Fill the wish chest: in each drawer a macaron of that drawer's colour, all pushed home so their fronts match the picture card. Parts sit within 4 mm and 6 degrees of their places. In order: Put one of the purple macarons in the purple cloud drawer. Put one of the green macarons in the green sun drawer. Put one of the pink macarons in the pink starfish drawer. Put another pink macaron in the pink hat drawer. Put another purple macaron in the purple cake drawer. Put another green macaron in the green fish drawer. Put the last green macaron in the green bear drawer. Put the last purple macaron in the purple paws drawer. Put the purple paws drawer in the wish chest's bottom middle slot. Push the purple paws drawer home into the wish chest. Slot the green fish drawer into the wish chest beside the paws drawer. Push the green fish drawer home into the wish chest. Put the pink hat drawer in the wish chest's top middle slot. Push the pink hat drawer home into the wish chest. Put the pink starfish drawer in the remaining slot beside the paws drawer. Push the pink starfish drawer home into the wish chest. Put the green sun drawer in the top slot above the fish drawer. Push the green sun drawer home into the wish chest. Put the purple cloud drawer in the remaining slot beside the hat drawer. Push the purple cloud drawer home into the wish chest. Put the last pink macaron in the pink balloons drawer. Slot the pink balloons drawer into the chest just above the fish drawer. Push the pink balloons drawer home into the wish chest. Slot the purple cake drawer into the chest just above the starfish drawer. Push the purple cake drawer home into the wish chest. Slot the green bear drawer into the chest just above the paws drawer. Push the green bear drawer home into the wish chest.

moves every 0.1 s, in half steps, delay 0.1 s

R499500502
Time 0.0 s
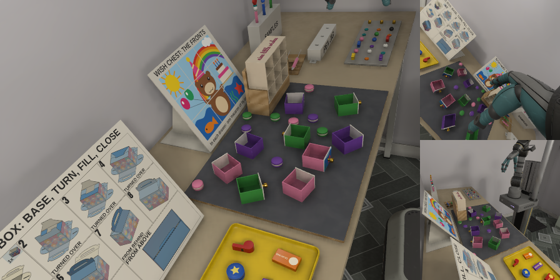C537 R558567427500600501408499539081t513490603i518589604m503589605e655540444

Rm500499500
Ri498500500m500484499
Ri496500500m500463488
Ri496500500m501452468
Ri497500500m502463463
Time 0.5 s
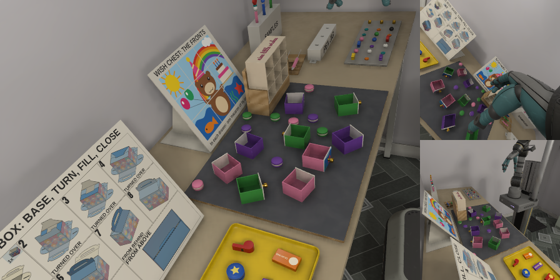C537 R558568427500600501408499539069t513490603i515589604m504554594e655540444

Rm502483472
hold
Rm500498494
Rm500500495
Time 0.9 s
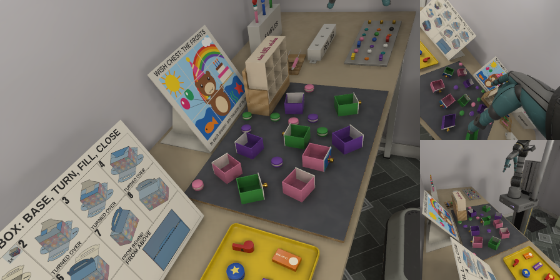C537 R558567427500600501408499539061t513490603i513589604m505537566e655540444

R496504501t500501500
R488514501
R476530503500498500500t500506502i500494502
R464548504500496500500t500503501i499500500
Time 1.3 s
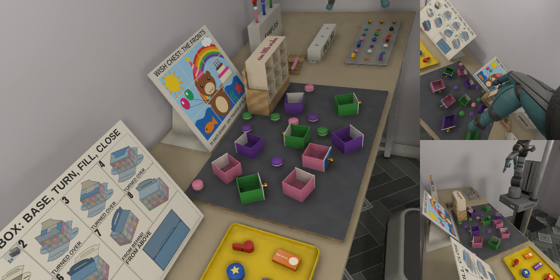C537 R557568427500600501408499539060t513491603i513589604m505537562e655540444

R452566505500494500500t500503501i500496501
R443582506500492500500t500506501
R436594508500492500500t500519502i500484503m500499498
R429602507498492501500t500504501i500496501m500499500
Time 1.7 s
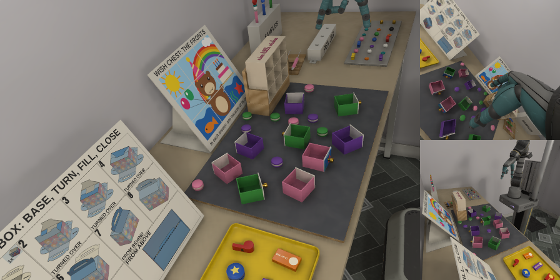C537 R548580428500600501407500536047t513499606i513582606m505537562e649540443

R426604509498492501500t500511501i500486502m500500499
R425606507498492501500t500493498i500504498m500500501
R425604507501492502500t500496498i500502498
R425602507501492502500t500495498i500505498
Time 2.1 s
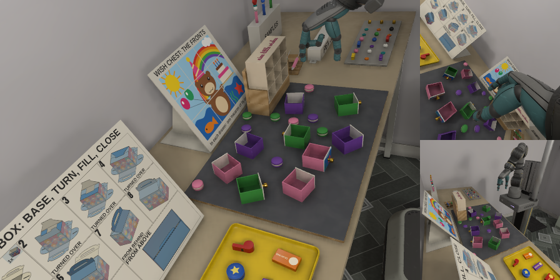C537 R538594428500600500405500532039t513504606i513575607m505536561e641540442

R426600504501492502500t500501499i500498499
R424600505498492501500t500504500i500495500
R424602503498492501500t500505500i500494500
R424602505498492501500t500505500i500494500
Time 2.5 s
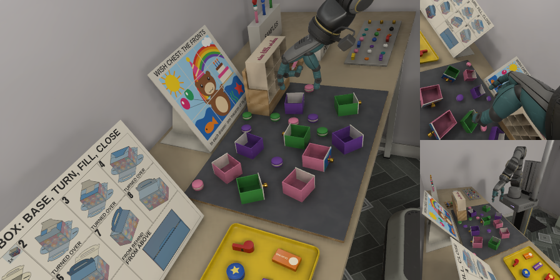C537 R526612429500600500404500528039t513504604i513573605m505536562e625544440

R428604504501492502500t500504500i500495500
R437606505501492502500t500504500i500496500
R450608506t500504500
R464610506499494502500
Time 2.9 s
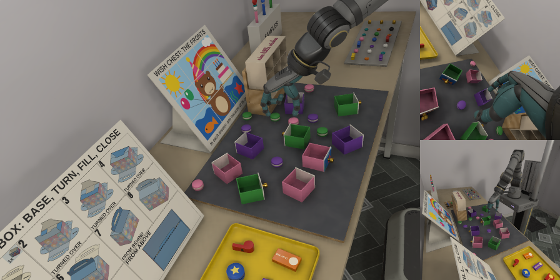C537 R516626429500600501403500524032t513508604i513569605m505536562e615549439

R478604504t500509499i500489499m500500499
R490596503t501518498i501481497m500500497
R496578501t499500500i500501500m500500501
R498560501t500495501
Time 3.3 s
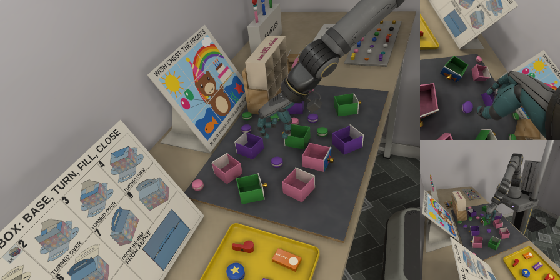C537 R513642429500600500403500522014t513519604i513556604m505536560e607555438

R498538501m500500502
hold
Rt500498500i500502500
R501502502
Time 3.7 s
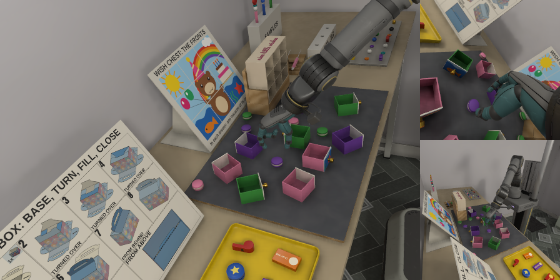C537 R512648429500600500403500522027t513512605i513567605m505536562e604558435

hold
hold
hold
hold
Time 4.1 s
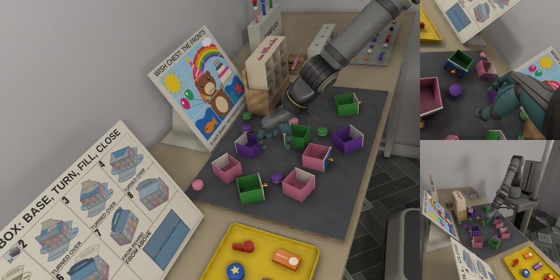C537 R512649429499600500403499522028t513511605i513567605m505536562e604558435

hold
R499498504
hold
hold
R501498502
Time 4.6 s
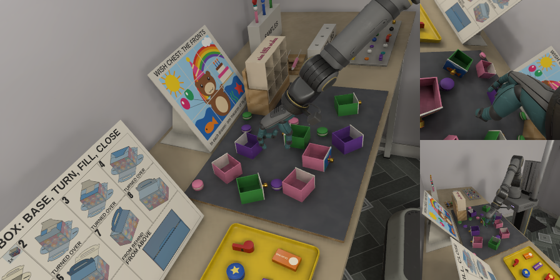C537 R512649429499600500403499522028t513511605i513567605m505536562e603558435

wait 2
R500498500500496500500
R499500498500490500500
R498500494500482500500
R499500490500476500500
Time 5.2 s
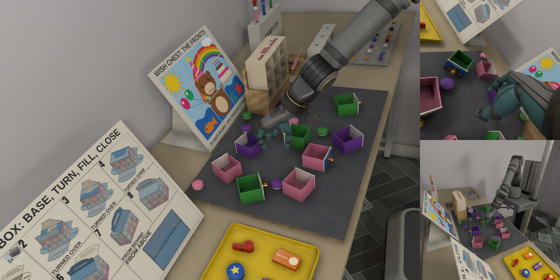C537 R512648429499600500402499520028t513511605i513567605m505536562e603558436

R499502488500468500500
R498502484500462500500
R496502480500456500500
R496500480500454500500
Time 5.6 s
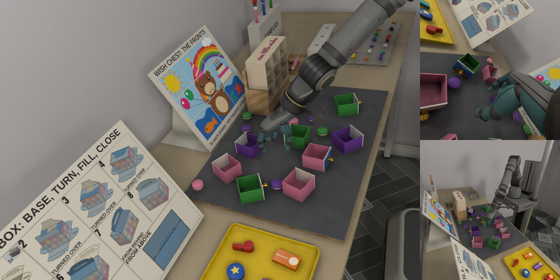C537 R512649427500600500400500503028t513511605i513567605m505536562e603559440

R496498480500454500500
R496498480500454500500
R498498480498454501500
R498498480498454501500
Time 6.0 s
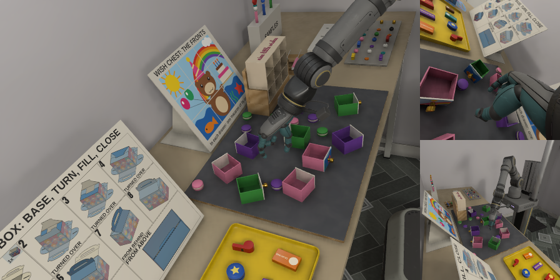C537 R511649424500600501402500479028t513511605i513567605m505536562e601561449

R498498480498454501500
R496498480500454500500
R496498480500452500500
R495498481498452501500
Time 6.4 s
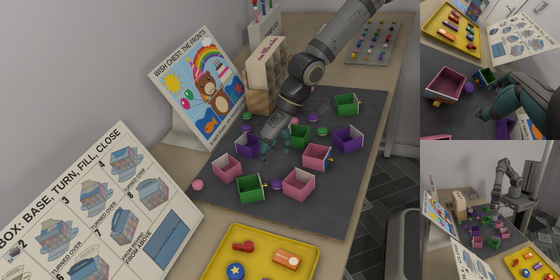C537 R511649420500600501412500453028t513511605i513567605m505536562e598567461

R495500481498452499500
R495500481498454499500t500501500i500499500
R495502481498454501500
R496500480498454501500
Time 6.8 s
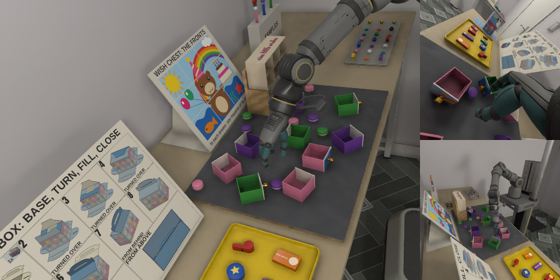C537 R510649417500600500424500435028t513511605i513567605m505536562e595574466

R496502480500454500500
R498502480500454500500
R498502478500454500500
R498502480500456500500
